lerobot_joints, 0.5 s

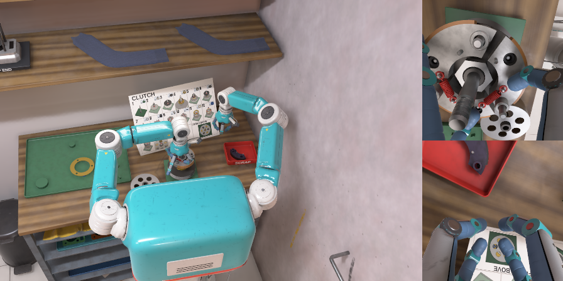R joints 106 47 -118 69 125 -66 -41, 576 -269 127, 0 1 -100, 34 94 1, 24, tips 0 -19 123, 19 0 123, 0 19 123, -19 0 123. L joints 91 18 -72 86 -91 91 -43, 412 -33 135, 0 0 -100, -62 -78 0, 47, tips 0 30 111, 92 0 113, 0 -31 111, -94 0 111. Torso joints 413. Base. Camera -672 176 1555, 63 -20 -75, -21 -97 9
{"right_j1.pos": 105.6, "right_j2.pos": 46.9, "right_j3.pos": -117.9, "right_j4.pos": 69.0, "right_j5.pos": 125.2, "right_j6.pos": -65.9, "right_j7.pos": -40.9, "right_grip.pos": 19, "right_thumb_x.pos": 0.0, "right_thumb_y.pos": -18.6, "right_thumb_z.pos": 123.0, "right_index_x.pos": 18.6, "right_index_y.pos": 0.0, "right_index_z.pos": 122.9, "right_middle_x.pos": 0.0, "right_middle_y.pos": 19.2, "right_middle_z.pos": 123.3, "right_ring_x.pos": -18.8, "right_ring_y.pos": 0.0, "right_ring_z.pos": 123.0, "left_j1.pos": 90.7, "left_j2.pos": 18.2, "left_j3.pos": -71.6, "left_j4.pos": 86.5, "left_j5.pos": -91.1, "left_j6.pos": 91.3, "left_j7.pos": -42.9, "left_grip.pos": 38, "left_thumb_x.pos": 0.0, "left_thumb_y.pos": 30.3, "left_thumb_z.pos": 110.7, "left_index_x.pos": 91.7, "left_index_y.pos": 0.0, "left_index_z.pos": 112.5, "left_middle_x.pos": 0.0, "left_middle_y.pos": -30.5, "left_middle_z.pos": 111.4, "left_ring_x.pos": -93.8, "left_ring_y.pos": 0.0, "left_ring_z.pos": 110.7, "t1.pos": 412.6, "forward.pos": 0.0, "left.pos": 0.0, "turn_left.pos": 0.0}

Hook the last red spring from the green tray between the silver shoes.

{"right_j1.pos": 105.6, "right_j2.pos": 46.9, "right_j3.pos": -117.9, "right_j4.pos": 69.0, "right_j5.pos": 125.2, "right_j6.pos": -65.9, "right_j7.pos": -40.9, "right_grip.pos": 20, "right_thumb_x.pos": 0.0, "right_thumb_y.pos": -18.5, "right_thumb_z.pos": 122.9, "right_index_x.pos": 17.9, "right_index_y.pos": 0.0, "right_index_z.pos": 122.9, "right_middle_x.pos": 0.0, "right_middle_y.pos": 18.9, "right_middle_z.pos": 123.2, "right_ring_x.pos": -18.7, "right_ring_y.pos": 0.0, "right_ring_z.pos": 123.0, "left_j1.pos": 93.1, "left_j2.pos": 18.8, "left_j3.pos": -69.7, "left_j4.pos": 86.3, "left_j5.pos": -88.8, "left_j6.pos": 93.4, "left_j7.pos": -42.9, "left_grip.pos": 37, "left_thumb_x.pos": 0.0, "left_thumb_y.pos": 29.5, "left_thumb_z.pos": 110.7, "left_index_x.pos": 95.7, "left_index_y.pos": 0.0, "left_index_z.pos": 108.5, "left_middle_x.pos": 0.0, "left_middle_y.pos": -29.9, "left_middle_z.pos": 111.3, "left_ring_x.pos": -96.9, "left_ring_y.pos": 0.0, "left_ring_z.pos": 107.3, "t1.pos": 412.6, "forward.pos": -0.1, "left.pos": 0.0, "turn_left.pos": 0.0}
